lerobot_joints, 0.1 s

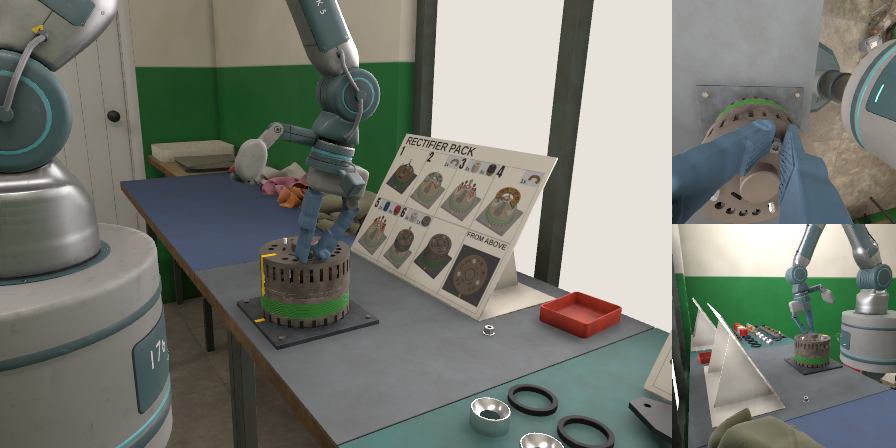R joints -22 29 126 5 39 -81, 366 150 131, -26 -4 -97, -95 -15 26, 12. Torso joints 255. Camera 328 -631 399, 10 96 -27, 99 -11 0
{"j1.pos": -21.8, "j2.pos": 29.3, "j3.pos": 125.7, "j4.pos": 5.4, "j5.pos": 39.5, "j6.pos": -81.4, "grip.pos": 13, "t1.pos": 255.0}

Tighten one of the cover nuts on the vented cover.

{"j1.pos": -20.6, "j2.pos": 29.2, "j3.pos": 126.5, "j4.pos": 8.8, "j5.pos": 38.6, "j6.pos": -76.1, "grip.pos": 9, "t1.pos": 255.0}
